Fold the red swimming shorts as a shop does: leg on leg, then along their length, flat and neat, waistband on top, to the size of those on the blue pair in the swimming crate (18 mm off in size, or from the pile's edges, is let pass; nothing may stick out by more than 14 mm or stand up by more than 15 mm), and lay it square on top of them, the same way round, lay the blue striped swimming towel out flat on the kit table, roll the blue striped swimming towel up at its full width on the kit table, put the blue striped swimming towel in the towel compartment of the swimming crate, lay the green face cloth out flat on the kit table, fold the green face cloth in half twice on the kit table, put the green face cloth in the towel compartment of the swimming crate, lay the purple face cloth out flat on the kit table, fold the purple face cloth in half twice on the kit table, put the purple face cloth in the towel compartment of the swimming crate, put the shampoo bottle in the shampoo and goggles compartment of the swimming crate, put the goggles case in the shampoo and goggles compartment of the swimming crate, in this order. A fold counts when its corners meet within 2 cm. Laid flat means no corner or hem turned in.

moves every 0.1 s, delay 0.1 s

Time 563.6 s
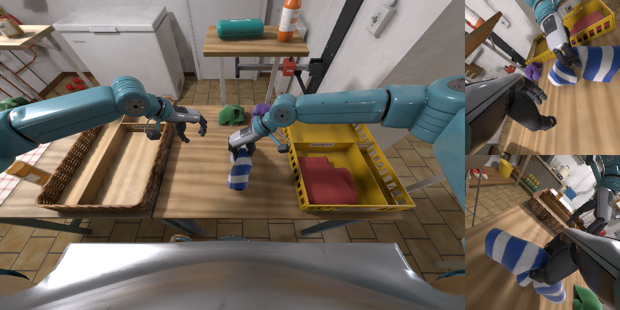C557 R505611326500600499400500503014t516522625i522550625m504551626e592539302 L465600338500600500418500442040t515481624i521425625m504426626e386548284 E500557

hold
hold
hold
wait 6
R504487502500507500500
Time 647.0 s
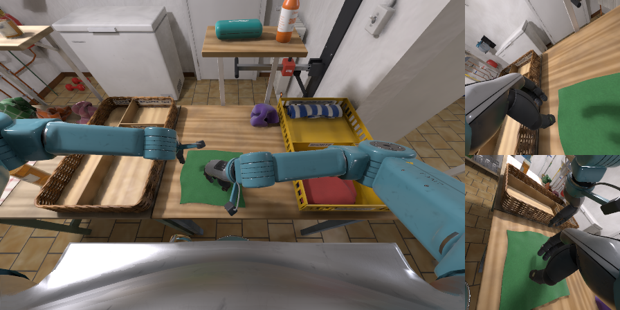C557 R486614301497600498420499561035t516522624i521571625m504571625e579571296 L451614327503600498543497410033t515477624i521429625m504429625e391547290 E500557

R477499503502485499500 L503495510502518501500
R478500502501486500500 L503497509502519501500
R479500502500487500500e483490508 L502498508501518500500
R479501502500487501500e483490508 L501499507501518500500
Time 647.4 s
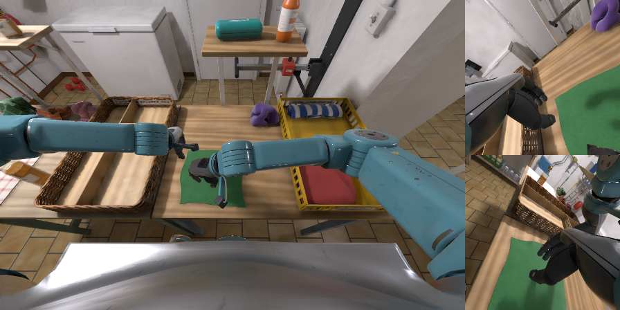C557 R476614302501600500409500542034t516522624i521571625m504571625e570567300 L453612331500600500517500401033t515477624i521429625m504429625e388544288 E500557

R479501503500487501500 L500499505501518500500
R479502502500487500500 L500499505501518500500
R479502502500487500500 L500499505500518500500e492491493
R479503501500487500500 L499500505500518500500e493491494
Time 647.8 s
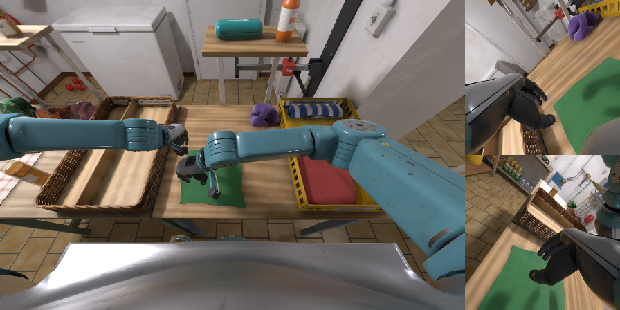C557 R467614303500600500403500524034t516522624i521571625m504571625e563563303 L453611334500600501490501400033t515477624i521429625m504429625e384541284 E500557

R479504501500487501500 L500500505500518500500e494492495
R481505501500488501500 L500501504500518500500e495493496
R488502501500493500500 L500501504500518500500
L499501504499518500500
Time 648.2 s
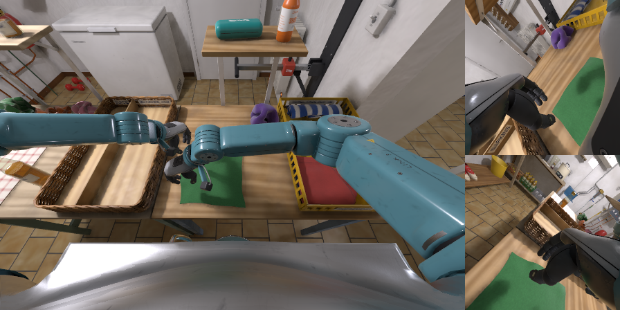C557 R458616303500600500400500505034t516522624i521571625m504571625e554561304 L453611336500600501464501407033t515477624i521429625m504429625e382538283 E500557

R500500500 L500500505500518500500
R500500500500500501500 L500501504500518500500
L500502503500519500500
L500501504500519500500
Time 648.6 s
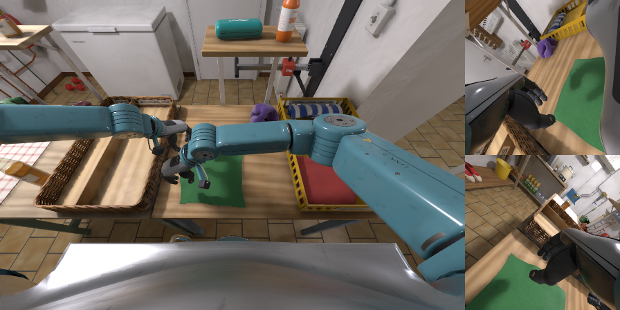C557 R457616303500600500400500503034t516522624i521571625m504571625e553561304 L453612337500600500441500419033t515477624i521429625m504429625e381534282 E500557

L500502504500518500500
L500502504500518500500
L500503504500518500500e505500505
L500503504500518500500
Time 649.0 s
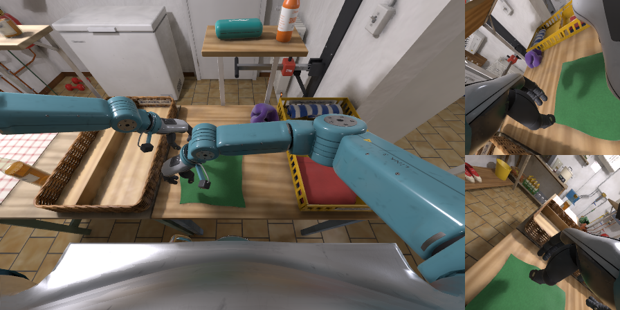C557 R457616303500600500400500503034t516522624i521571625m504571625e553561304 L453612339500600500421500438033t515477624i521429625m504429625e384530285 E500557

L500504502500519500500
L500504501500519500500
L500504501500519500500
L500504502500518500500
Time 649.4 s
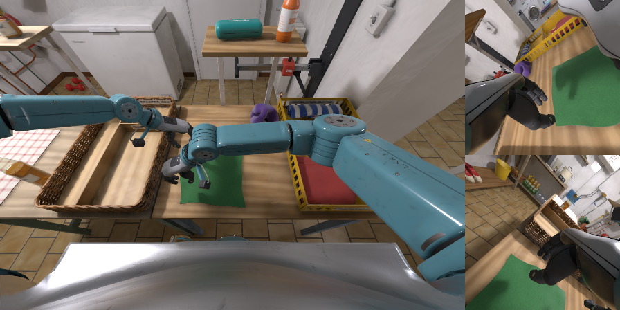C557 R457616303500600500400500503034t516522624i521571625m504571625e553561303 L453614340500600500408500461033t515477624i521429625m504429625e385535286 E500557

L500505502500518500500
L500506501500517500500
L500504500500511500500
hold
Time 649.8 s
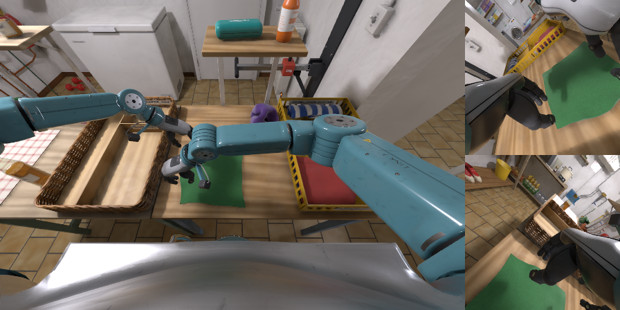C557 R457616303500600500400500503034t516522624i521571625m504571625e553561303 L453616341500600500401500486033t515477624i521429625m504429625e388541289 E500557

hold
R497511497500499499500 L498511500500502499500
R494522495 L497521500501504498500e504512501
R492526494500498499500e490518491 L496525500500504497500
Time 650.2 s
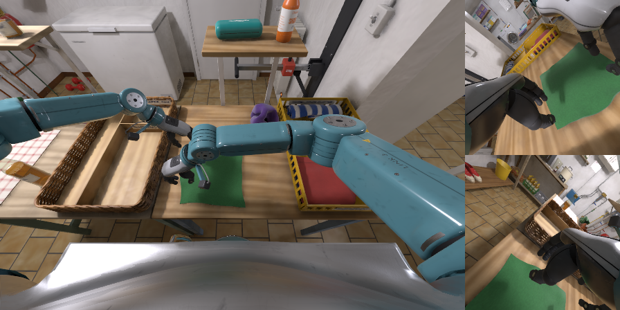C557 R456618303500600500400500503034t516522624i521571625m504571625e552562303 L453618341501600500400501491033t515477624i521429625m504429625e389543289 E500557

R493523495e491521488 L497523501500503497500
R495520496500498499500e493522486 L498521500500504497500
R496517497e494519487 L498518500501504498500
R498516499500499499500e495513491 L498516500
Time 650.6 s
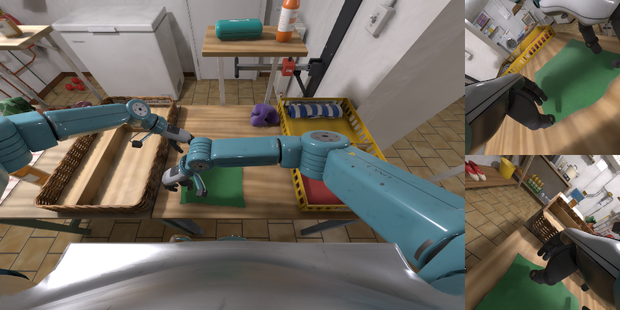C557 R454628301501600500400501500034t516522624i521571625m504571625e548570298 L452628341505600500400505497033t515477624i521429625m504429625e392550289 E500557

R500514500500500499500 L500514500500501499500
R500512500500500498500 L500512500500500499500
R500511500 L500511500
R499509500500500498500 L500509500
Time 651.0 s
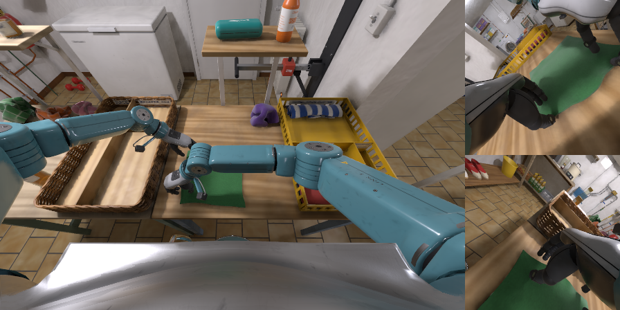C557 R453634300504600500400504499034t516522624i521571625m504571625e546574295 L451634341507600500400507499033t515477624i521429625m504429625e394554289 E500557

R500508500 L500508500
hold
hold
Rt500501500 L500502500
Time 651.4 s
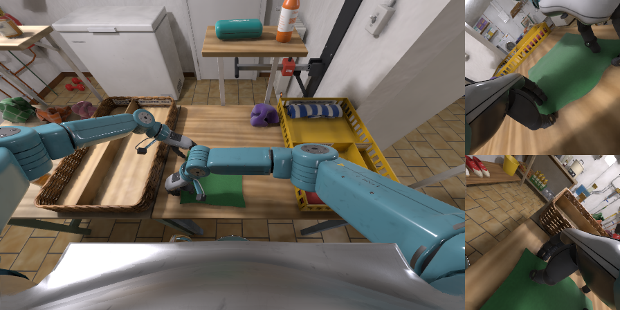C557 R453637300505600500400505499034t515522624i521571625m504571625e545574295 L451636341507600500400507499033t516477624i521429625m504429625e395556290 E500557

R500502500500500501500t500503500i500498500m500498500 L500502500500500501500t499498500i500502500m500502500
R499502500t500505499i500496499 L499502500t500496500
Rt501511498i500492498m500496499 L498502500t500491498i500505499m500503499
R498502500t501517496i500490497m500495498 Lt501486497i500509498m500505499
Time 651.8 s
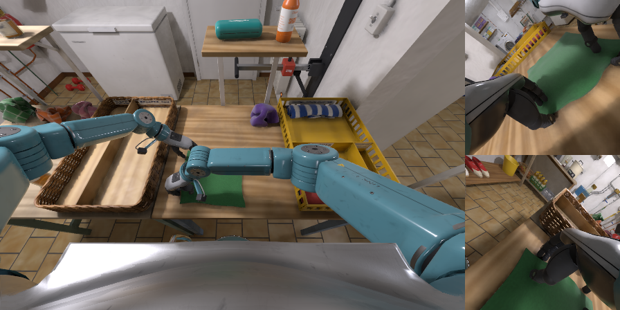C557 R453637300505600500400505499030t515524624i521568625m504570625e545575295 L451637341506600501400506499030t515476624i521431625m504430625e395556290 E500557

R497501500 L497502500t501485496i500510497m500506498
R497501500500500499500i499495499m500496499 L497502500i500508498
R497501500t501505499i499496500 L497502500t500492498m500504499
R497501501t501504499m500497500 L497501500500500501500i500503500m500504500
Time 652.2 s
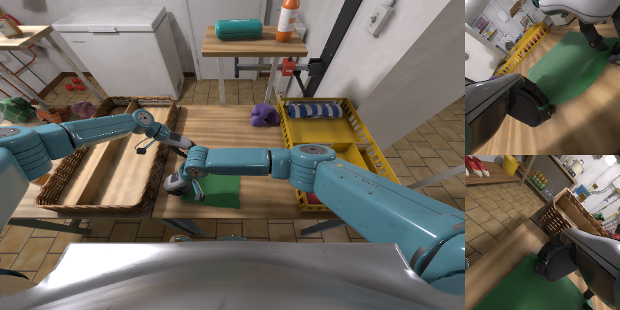C557 R452637300506600500400506499009t516538621i521560623m504564623e544574294 L450637341507600501400507499011t517463621i521440623m504434624e395556289 E500557

Ri500496499 Lt500495499
R498500500t501505499i500496499m500497500 L497502500t500494499i499505499m500505499
R497500500500500499500i500496499 L497502499i499505499m500505499
R497501500t501506499i500496499m500498500 L496502499t500494498i500506499m500505499
